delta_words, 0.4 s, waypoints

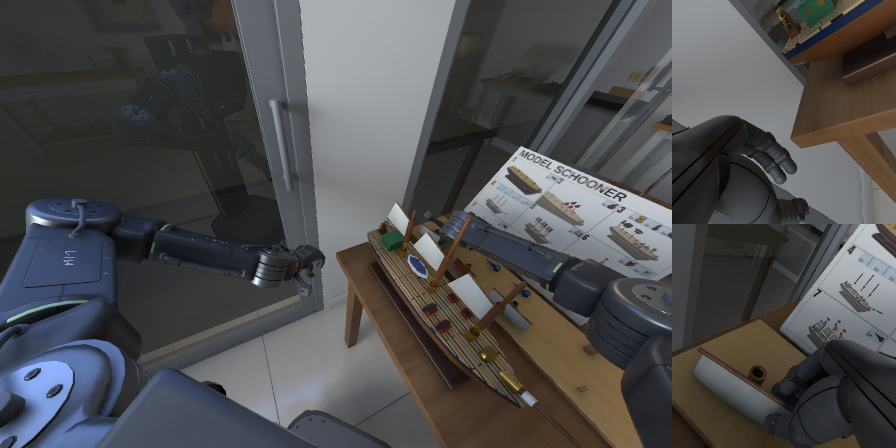R 339 534 477, -12 97 22, 79 -4 61, 1, tips 13 30 104, 20 44 106, 4 44 104, -8 34 51, -17 34 47. L -59 533 367, 9 98 15, -50 17 -85, 21, tips 13 -23 105, 19 -57 105, 5 -56 105, -8 -34 55, -18 -32 50. Base. Camera 1315, 0 69 72, 100 0 0

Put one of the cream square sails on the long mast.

R left 4 up 30 near 7 ccw 2 close 1t502515494i497490496m500495497r500500497l500500497 L right 0 open 1t499500500m500500500r500500500l500500500 B500500500
